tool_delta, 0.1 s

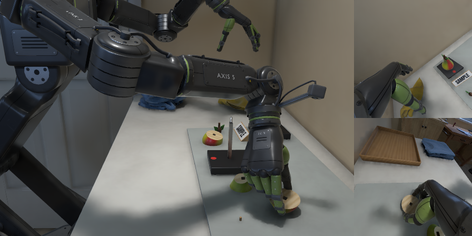R 201 347 539, 34 94 -1, -44 15 -88, 35, tips 15 11 125, 15 78 126, 6 44 67, -9 40 59, -21 40 54. L 197 131 1079, 0 100 0, -100 0 4, 96, tips 15 12 123, 21 -106 124, 4 -106 125, -13 -107 122, -28 -104 102. Base. Camera 382, 0 32 95, 100 1 0

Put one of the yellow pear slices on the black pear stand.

R502496485502500494485t501511499i501488499m500500498r499501498l500500498 L500500500500500500500 B500500500
